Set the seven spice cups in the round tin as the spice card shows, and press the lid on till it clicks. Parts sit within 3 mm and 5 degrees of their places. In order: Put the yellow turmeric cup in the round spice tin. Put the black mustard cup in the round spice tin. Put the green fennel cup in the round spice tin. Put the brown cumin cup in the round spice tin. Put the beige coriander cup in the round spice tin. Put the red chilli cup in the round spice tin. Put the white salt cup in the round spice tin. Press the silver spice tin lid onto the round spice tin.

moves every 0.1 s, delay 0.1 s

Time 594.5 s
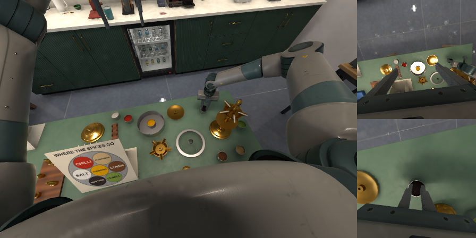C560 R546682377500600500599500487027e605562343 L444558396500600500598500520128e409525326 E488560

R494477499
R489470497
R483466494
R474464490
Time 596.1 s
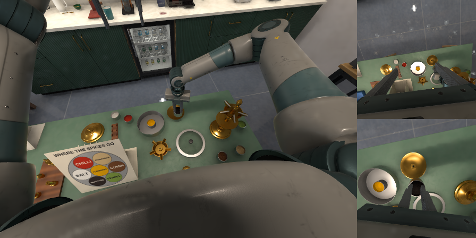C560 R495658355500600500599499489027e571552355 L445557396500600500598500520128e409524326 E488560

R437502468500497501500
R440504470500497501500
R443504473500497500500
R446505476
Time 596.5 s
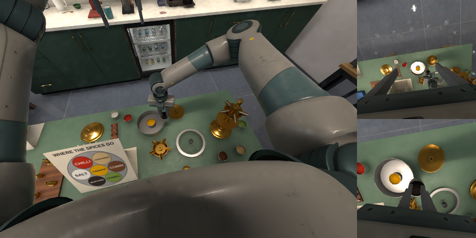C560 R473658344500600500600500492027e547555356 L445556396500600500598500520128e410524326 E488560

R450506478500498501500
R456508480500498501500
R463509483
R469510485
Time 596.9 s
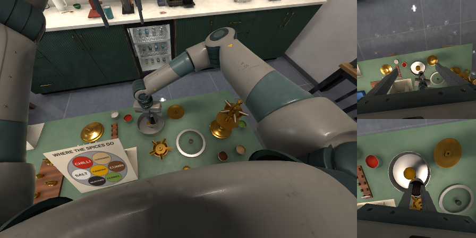C560 R459660338500600499600500494027e535558354 L445556396500600500598500520128e410524326 E488560

R474512487
R480513489e478510491
R486512492e482510492
R492511495
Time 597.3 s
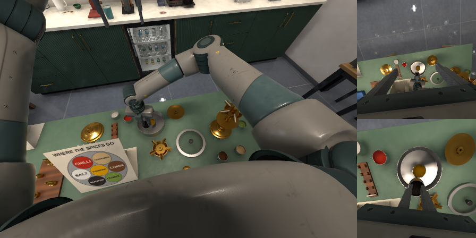C560 R449664334500600499600500495027e525562351 L445556396500600500598500520128e410524326 E488560

R497509497
hold
hold
hold
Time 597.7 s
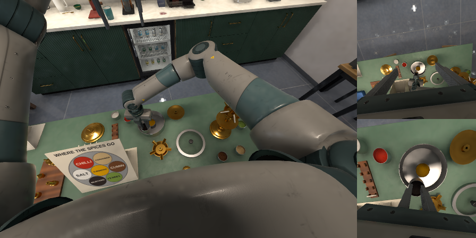C560 R447668333500600499600500495027e523566350 L445558396500600500598500520128e410525326 E488560

hold
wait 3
R502500499
hold
hold
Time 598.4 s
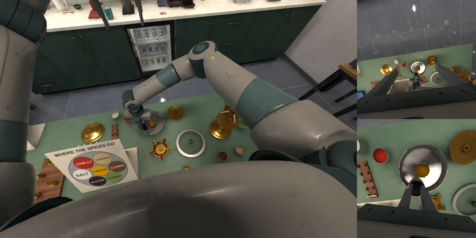C560 R447669333500600500600500495027e523566350 L445558396500600500598500520128e410525326 E488560

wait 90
R501500500
R501502500
R502506499
R502509498
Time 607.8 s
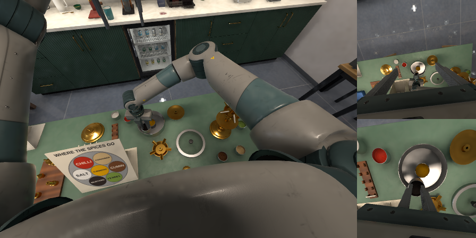C560 R448669333500600500600500495027e523566350 L445558396500600500598500520128e410525326 E488560

R502513498
R501515499
R501517499
R500517499
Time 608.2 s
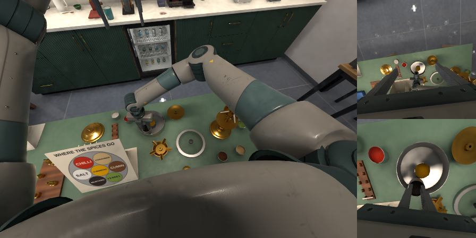C560 R448674333500600500600500495027e523569349 L445558396500600500598500520128e410525326 E488560

R500517499
R500515499
R500513499
R500510499
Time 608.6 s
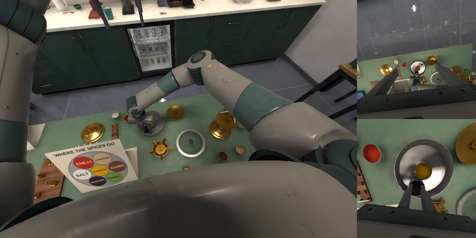C560 R448679333500600500600500495027e522573348 L445558396500600500598500520128e410525326 E488560

R500507499
R501504499
hold
hold
hold
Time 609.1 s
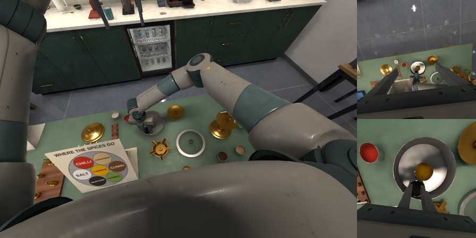C560 R448682333500600500600500495027e522575347 L445558396500600500598500520128e410525326 E488560

hold
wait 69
R501501499500500500489
hold
hold
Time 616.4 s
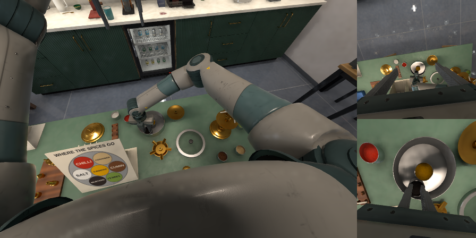C560 R448682333500600500600500495016e522575347 L445558396500600500598500520128e410525326 E488560

hold
hold
R501497499
R501494500
R501490499
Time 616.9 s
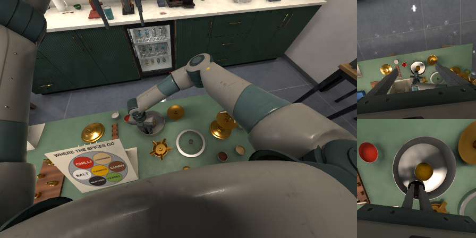C560 R448682333500600500600500495016e522575347 L445558396500600500598500520128e410525326 E488560

R501485499
R501479498
R501472499
R501471500
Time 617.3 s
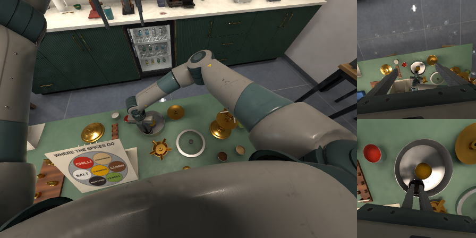C560 R448676333500600500600500495016e522571348 L445558396500600500598500520128e410525326 E488560

R501472500
R501478500
R501483499
R501489499
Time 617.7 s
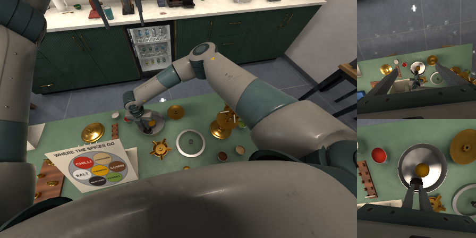C560 R448668333500600500600500495016e523566350 L445558396500600500598500520128e410525326 E488560

hold
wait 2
R501499500
R504499501
R508498504
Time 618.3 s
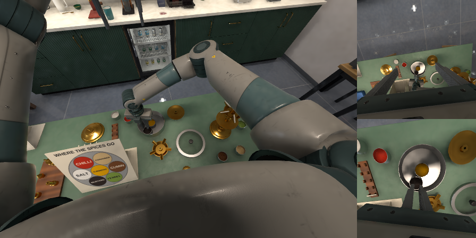C560 R448667333500600500600500495016e524565350 L445558396500600500598500520128e410525326 E488560

R515498508
R522497512
R530498517
R537499521
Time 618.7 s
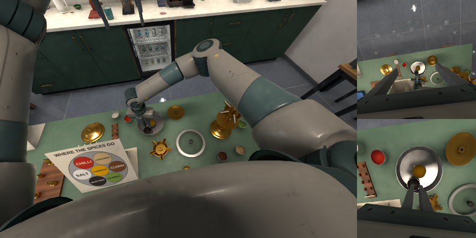C560 R453667336500600500600500495016e530564352 L445558396500600500598500520128e410525326 E488560

R545498524e542492510
R553496528500501500500e549490510
R558494531500503500500e556488509
R561494534500505500500e559488507
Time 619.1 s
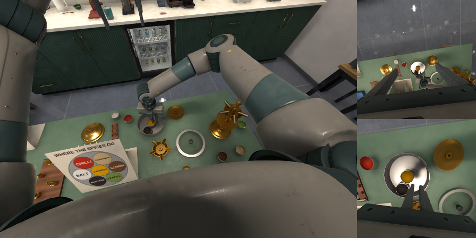C560 R467666344500600500600500495016e545561355 L445558396500600500598500520128e409525326 E488560

R562494535500507500500
R563494534500507500500
R563493533500507500500
R564493531500507500500
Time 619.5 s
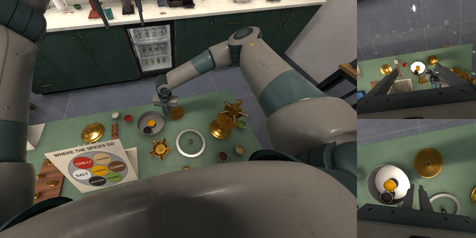C560 R486664355499600500599501488016e565557356 L445557396500600500598500520128e409524326 E488560

R566494530500507499500
R568494530500507499500
R569495531500507499500e556491487
R569496531500507499500e551492486
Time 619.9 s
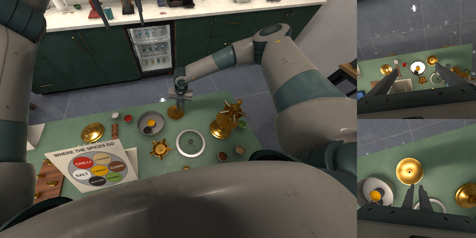C560 R505662364500600500598500481016e579555354 L445557396500600500598500520128e409524326 E488560

R567496531500507500500e547492485
R566496530500507500500
R567496529500507500500
R569498527500507499500
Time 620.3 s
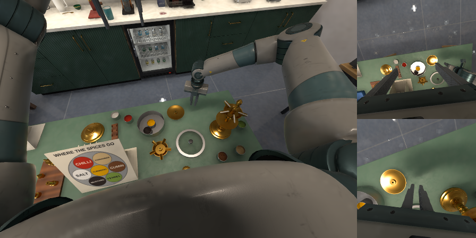C560 R526662374499600499596500474016e596552348 L445558396500600500598500520128e409525326 E488560

R571498524501507499500
R571498521501507499500
R571498520501507499500e535498479
R569498520500507500500e532498479
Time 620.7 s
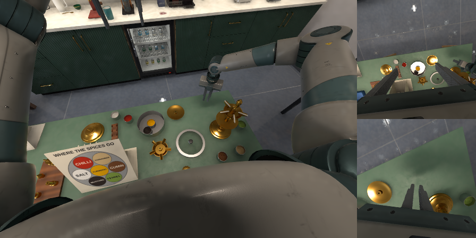C560 R549661382500600500594500466016e611551341 L445557396500600500598500520128e409524326 E488560

R568497518500507500500e529500480
R568497514500507500500e528501479
R570498508500507499500e527501479
R571499502500507499500
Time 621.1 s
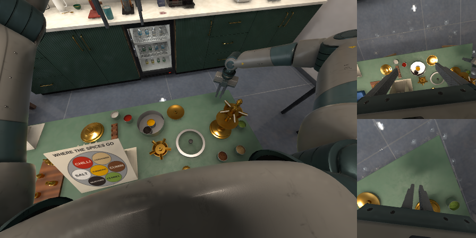C560 R571660389499600499591500459016e622550334 L444557396500600500598500520128e409524326 E488560

R571500494
R570500486
R566502475
R561505464
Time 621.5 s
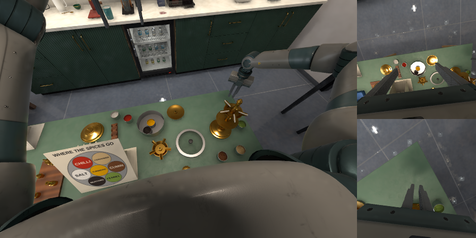C560 R594660388500600499589500454016e632550324 L444557396500600500598500520128e409524326 E488560

R551509453e534500457
R541511445e532501456
R529512441e529501456
R518513441e525503459
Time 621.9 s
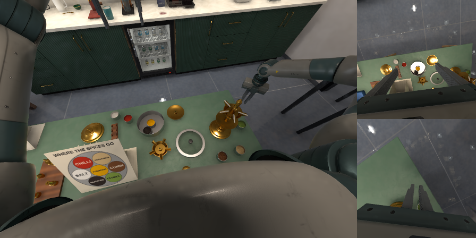C560 R611664375500600500589500454016e644551310 L444557396500600500598500520128e408525326 E488560

R507514445e519503467
R499515450e514505473
R492515458e509508481
R488515464e505507489
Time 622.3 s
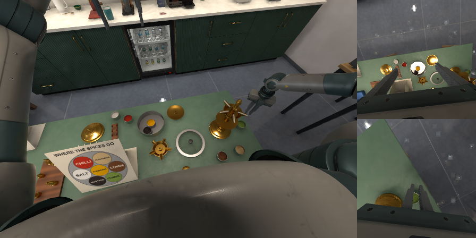C560 R615669356500600500589500454016e652553295 L444558396500600500598500520128e409525326 E488560

R485515472e501506497
R484515478e498504504
R484513483
R485511487
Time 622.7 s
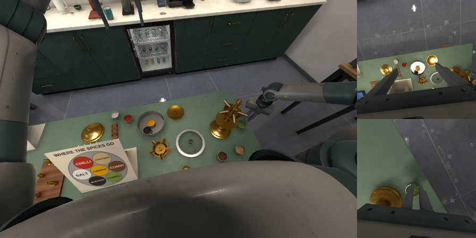C560 R612674348500600500589500454016e652554294 L444558396500600500598500520128e409525326 E488560

R488507491
R491505494
hold
hold
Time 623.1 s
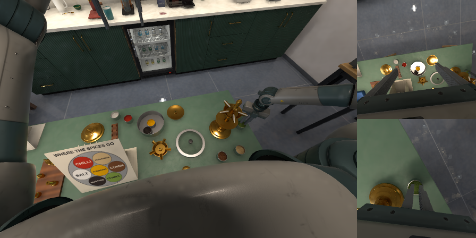C560 R608677345500600499589500454016e651555296 L444558396500600500598500520128e409525326 E488560

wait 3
R499499499
R498499498
hold
hold
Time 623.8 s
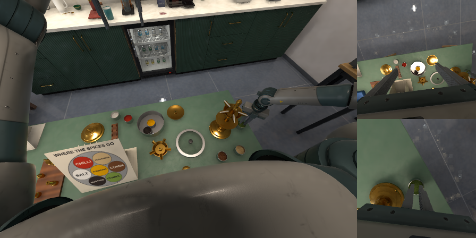C560 R607678345500600499589500454016e651555296 L444558396500600500598500520128e409525326 E488560

hold
R499500499
R498503499
R498507499
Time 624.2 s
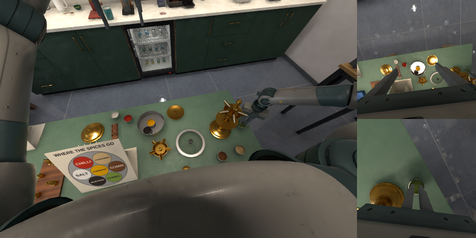C560 R607678344500600499589500454016e651555296 L444558396500600500598500520128e409525326 E488560

R498510499
R499511499
R499509499
R499507498
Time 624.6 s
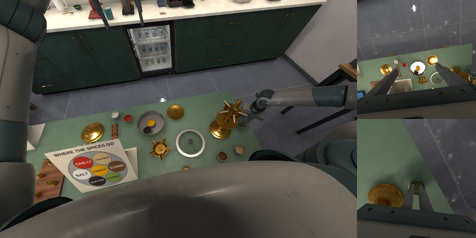C560 R607682344500600499589500454016e650557299 L444558396500600500598500520128e409525326 E488560

R499504499501500500517
hold
hold
hold
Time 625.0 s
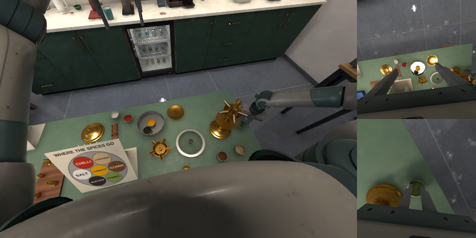C560 R607683345500600500589500454027e650557299 L444558396500600500598500520128e409525326 E488560

hold
hold
hold
R500500499
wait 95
R500496499
R501492500
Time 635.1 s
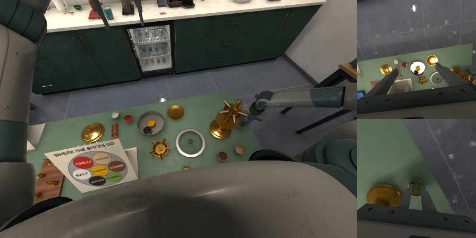C560 R607683344500600500589500454027e650557299 L444558396500600500598500520128e409525326 E488560

R502484502
R504476504
R509470509
R514468515
